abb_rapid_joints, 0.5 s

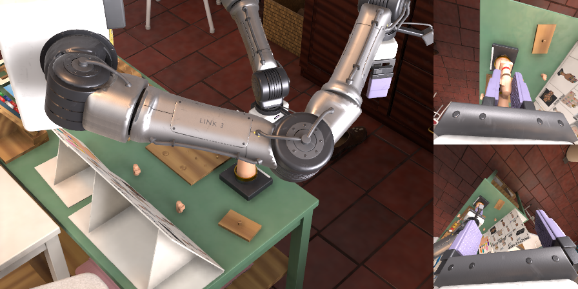R joints 75 21 -56 84 71 -115 54, 591 -122 560, 0 0 -100, 0 -100 0, 94. L joints 69 24 -111 96 66 -64 -154, 440 85 220, 0 0 -100, -81 -58 0, 21. Torso joints 623. Camera 157 -1083 1350, 9 71 -69, 99 -14 -2
T_ROB_R: MoveAbsJ [74.6,21.2,-56.2,83.7,70.9,-115.3,53.9], vmax, fine, tool0;
T_ROB_R: g_MoveTo 94.0;
T_ROB_L: MoveAbsJ [69.4,24.4,-111.2,96.0,66.1,-64.3,-153.9], vmax, fine, tool0;
T_ROB_L: g_MoveTo 20.8;
Set_torso [623.1];

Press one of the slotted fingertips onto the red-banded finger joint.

T_ROB_R: MoveAbsJ [74.6,21.3,-56.2,83.8,70.9,-115.3,53.9], vmax, fine, tool0;
T_ROB_L: MoveAbsJ [68.2,23.9,-111.6,94.4,65.3,-63.3,-154.2], vmax, fine, tool0;
T_ROB_L: g_MoveTo 0.0;
